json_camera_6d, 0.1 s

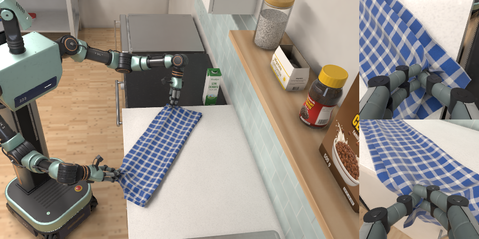R -270 229 1532, 69 10 72, 62 44 -65, 0, tips 0 -6 145, 12 0 145, -12 5 147. L -41 -81 1895, -19 96 23, -34 -28 90, 0, tips 0 7 146, 12 -5 147, -12 -4 148. Camera 2194, 9 -73 -68
{"right": {"position": [-0.270, 0.229, 1.532], "rotation": [0.380, -0.893, -0.240, 0.618, 0.438, -0.653], "gripper": 0.000, "thumb": [0.000, -0.006, 0.145], "index": [0.012, 0.000, 0.145], "middle": [-0.012, 0.005, 0.147]}, "left": {"position": [-0.041, -0.081, 1.895], "rotation": [-0.920, -0.091, -0.381, -0.344, -0.280, 0.896], "gripper": 0.000, "thumb": [0.000, 0.007, 0.146], "index": [0.012, -0.005, 0.147], "middle": [-0.012, -0.004, 0.148]}}

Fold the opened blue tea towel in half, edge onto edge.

{"right": {"position": [-0.276, 0.232, 1.538], "rotation": [0.381, -0.893, -0.240, 0.619, 0.439, -0.651], "gripper": 0.000, "thumb": [0.000, 0.011, 0.136], "index": [0.012, -0.009, 0.139], "middle": [-0.012, -0.010, 0.140]}, "left": {"position": [-0.047, -0.078, 1.901], "rotation": [-0.920, -0.092, -0.381, -0.344, -0.280, 0.896], "gripper": 0.000, "thumb": [0.000, -0.026, 0.124], "index": [0.012, 0.021, 0.132], "middle": [-0.012, 0.024, 0.131]}}
